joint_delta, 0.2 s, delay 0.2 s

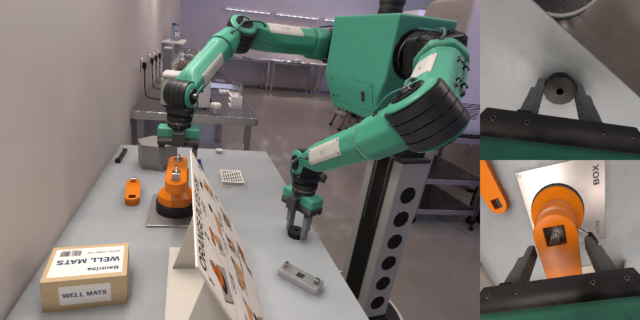R joints 93 -6 -128 54 -63 62 151, 694 54 155, 0 0 -100, -99 17 0, 75. L joints 74 45 -125 120 53 -59 109, 372 209 17, 0 0 -100, -33 94 0, 46. Torso joints 757. Base. Camera 818 959 515, -30 -89 -34, -95 29 9

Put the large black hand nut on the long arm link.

R511504504511500500500500 L500500500500500500500490 B500500500
